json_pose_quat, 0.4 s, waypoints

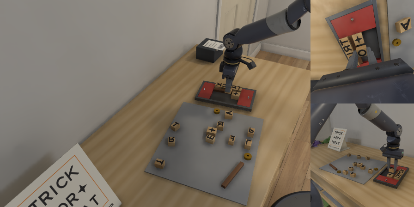R 608 -2 858, 0 0 -100, -35 94 0, 29. Camera 138 851 1553, 58 -52 -63, -71 -70 -7
{"arm": {"position": [0.608, -0.002, 0.858], "rotation": [0.001, 0.179, -0.984, 0.000], "gripper": 0.029}}

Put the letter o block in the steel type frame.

{"arm": {"position": [0.607, -0.001, 0.852], "rotation": [0.000, 0.172, -0.985, -0.002], "gripper": 0.020}}
